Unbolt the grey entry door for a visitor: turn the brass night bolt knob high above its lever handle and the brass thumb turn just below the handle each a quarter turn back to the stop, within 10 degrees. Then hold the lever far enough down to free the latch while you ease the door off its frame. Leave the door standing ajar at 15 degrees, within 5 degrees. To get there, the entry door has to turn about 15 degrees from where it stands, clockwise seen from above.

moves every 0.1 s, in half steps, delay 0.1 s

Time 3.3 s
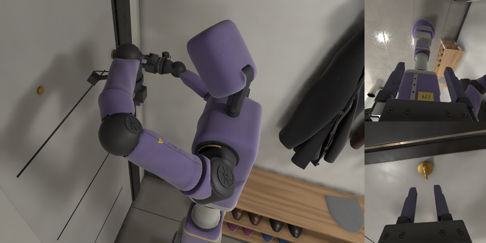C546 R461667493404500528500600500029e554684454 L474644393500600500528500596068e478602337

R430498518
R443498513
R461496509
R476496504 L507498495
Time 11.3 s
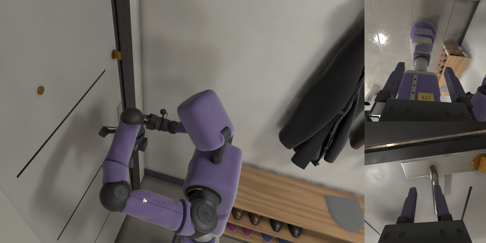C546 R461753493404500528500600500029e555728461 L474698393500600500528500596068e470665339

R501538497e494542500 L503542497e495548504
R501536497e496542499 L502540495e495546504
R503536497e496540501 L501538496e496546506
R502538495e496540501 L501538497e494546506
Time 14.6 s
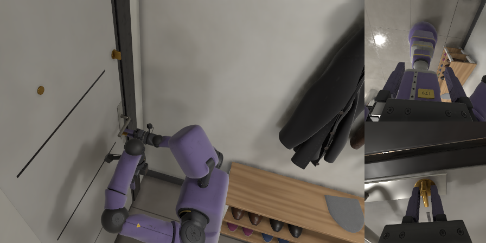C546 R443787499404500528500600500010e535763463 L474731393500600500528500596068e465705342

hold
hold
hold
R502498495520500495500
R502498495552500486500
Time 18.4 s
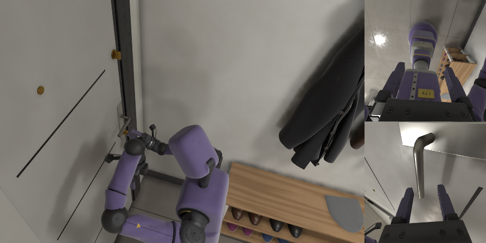C546 R453762479415449513452586520041e546769458 L474731393500600500528500596068e465705342

R451460500
R466474501502500499460
R485486499
hold
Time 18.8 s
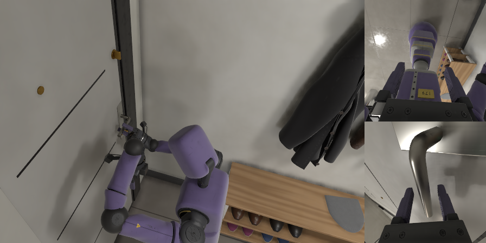C546 R443754479416447513448584514041e537768458 L474731393500600500528500596068e465705342

hold
hold
hold
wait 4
R504498499
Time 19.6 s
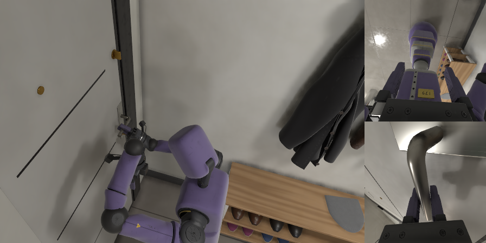C546 R442754479416447513449585514017e536768459 L474731393500600500528500596068e465705342

hold
hold
hold
R504506499513502495500
R504514499525502493500
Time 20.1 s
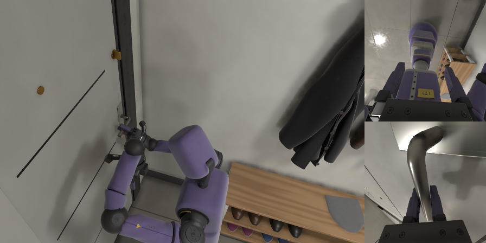C546 R442754479416447513449585514017e536768459 L474731393500600500528500596068e466705342

R504520499533502491500
R504524501537502489500
R503526503538502489500
R504526505538502487500
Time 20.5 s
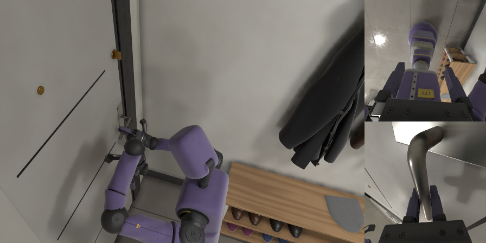C546 R442758479413450502454582533017e535765461 L474731393500600500528500596068e466705342

R505524507538502487500
R505524509538502487500
R506522511536502488500
R506520511530502490500
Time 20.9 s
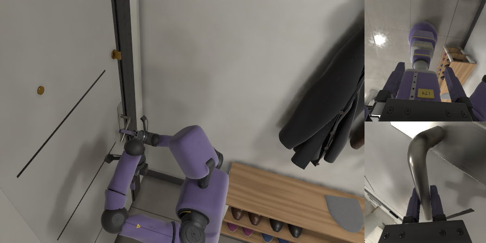C546 R443763480410459489460574554017e534762463 L474731393500600500528500596068e465705342

R506512506519504493500
hold
R511502501
R516502499504504499500
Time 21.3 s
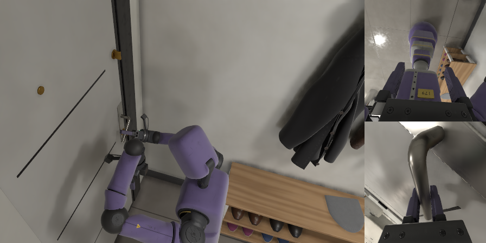C546 R443766481408464484463568563017e533761464 L474731393500600500528500596068e465705342

R524502496504506499500
R532502493
R541502490504506501500
R549502487503506501500
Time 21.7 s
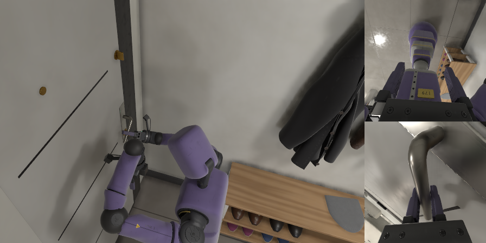C546 R446766480407465487465568565017e539761465 L473731393500600500528500596068e466705342

R555500483503506501500
R559500480501506502500
R561496475497508503500
R562492472491508503500
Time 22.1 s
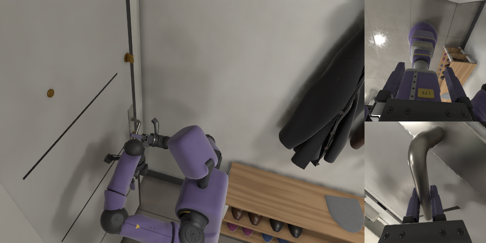C546 R457766476407464492468568566017e551761465 L474731393500600500528500596068e466705342

R563490468484508508500
R562486466481508511500
R560484465477508512500
R558480465475508513500
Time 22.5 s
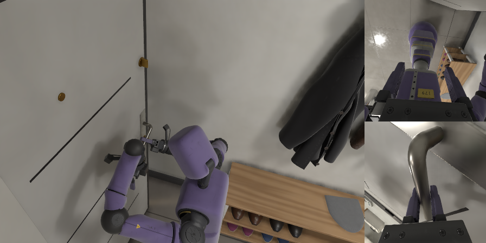C546 R471763469409459504469574559017e566761459 L474731393500600500528500596068e465705342

R554480467474508515500
R549478470474508515500
R542480475474506515500
R536480477475506515500
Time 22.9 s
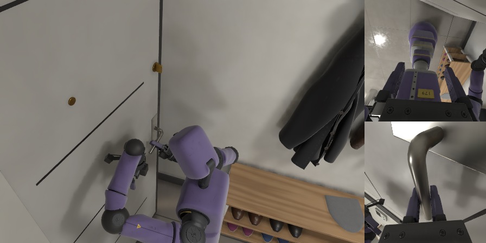C546 R483759461414453519465582545017e577764449 L474731393500600500528500596068e465705342

R528482484479504514500
R523484488483504512500
R516488492488502508500 L502500499
R511492494494502506500
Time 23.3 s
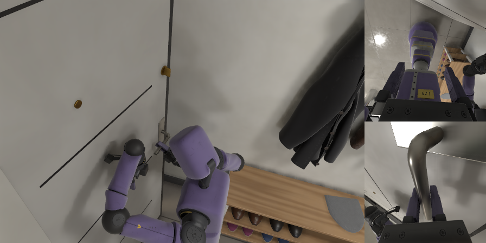C546 R490755457420449531458585532017e582765441 L474731393500600500527500596068e465705342

R507496495
hold
hold
R503498497501500502524
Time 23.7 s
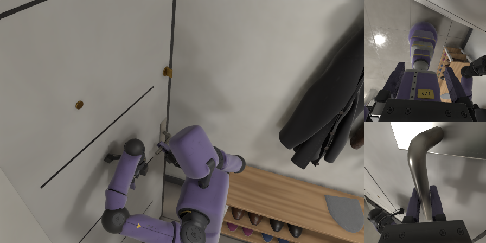C546 R491754456421448533456585529017e583765440 L474732393500600500528500596068e465705342

hold
hold
hold
R506500498
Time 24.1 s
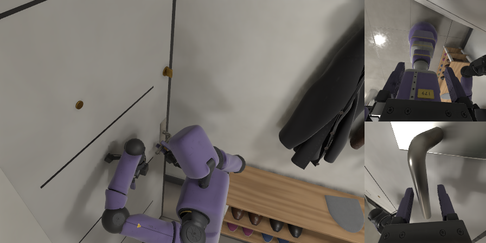C546 R491754456422448533456585529041e583766440 L474732393500600500528500596068e465705342

R525510498
R549522500502500499510
R568532502
R579536502500500500527
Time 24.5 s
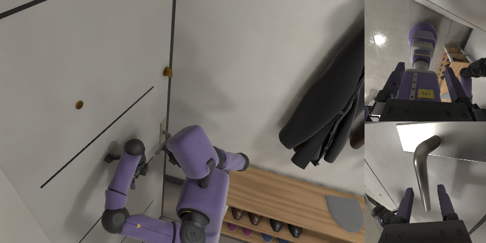C546 R498758457421448533456585530043e586762440 L474732393500600500528500596068e465705342

R575534502
R558526501
R532514500501502502500
hold
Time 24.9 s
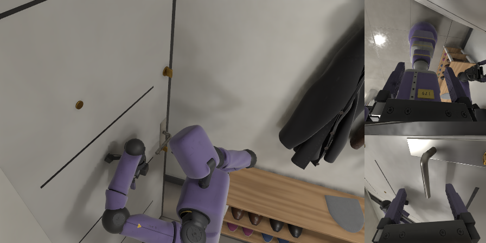C546 R512765457421448533456585530068e592753439 L474732393500600500528500596068e465705342

hold
hold
R503498497
hold
hold
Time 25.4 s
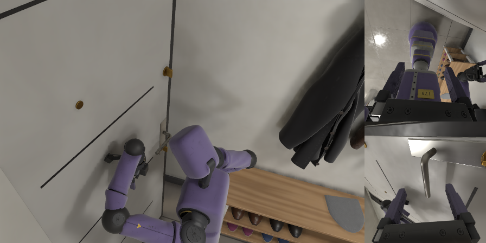C546 R513765457422447533456585530068e593753438 L474732393500600500528500596068e465705342

hold
hold
hold
hold
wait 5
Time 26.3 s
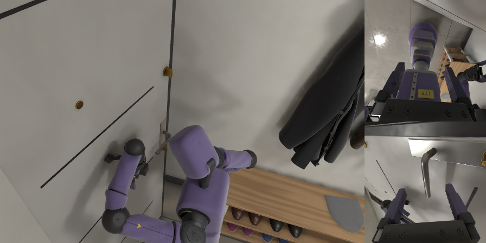C546 R513765457422447533456585530068e593753438 L474732393500600500528500596068e465705342

hold
hold
hold
hold
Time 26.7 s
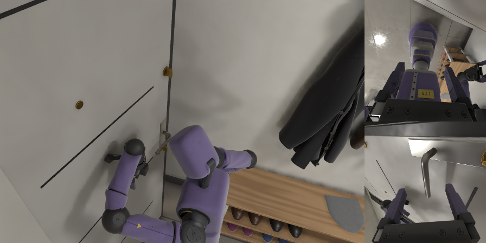C546 R513765457422447533456585530068e593753438 L474732393500600500528500596068e465705342

done
